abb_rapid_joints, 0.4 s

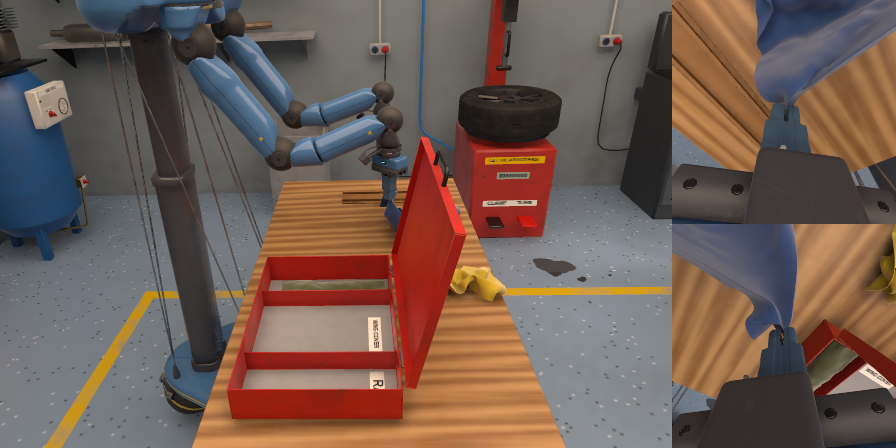R joints 1 28 85 0 -113 -46, 588 -224 219, 0 0 -100, 71 -71 0, 2. L joints -13 30 81 0 -111 -32, 588 93 220, 0 -1 -100, -72 -70 1, 2. Torso joints 844. Base. Camera 486 -1609 834, -4 89 -45, 100 2 -4
T_ROB_R: MoveAbsJ [1.1,27.6,85.2,0.3,-112.8,-46.0], vmax, fine, tool0;
T_ROB_R: g_MoveTo 1.7;
T_ROB_L: MoveAbsJ [-13.5,29.9,81.5,0.4,-111.3,-32.1], vmax, fine, tool0;
T_ROB_L: g_MoveTo 2.3;
Set_torso [844.2];
Set_base [0.0,0.0,0.0];

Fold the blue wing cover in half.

T_ROB_R: MoveAbsJ [1.2,26.9,86.8,0.2,-113.5,-46.0], vmax, fine, tool0;
T_ROB_R: g_MoveTo 2.9;
T_ROB_L: MoveAbsJ [-13.7,29.2,83.1,0.2,-112.1,-31.9], vmax, fine, tool0;
T_ROB_L: g_MoveTo 2.9;
Set_base [-8.1,-1.1,0.0];
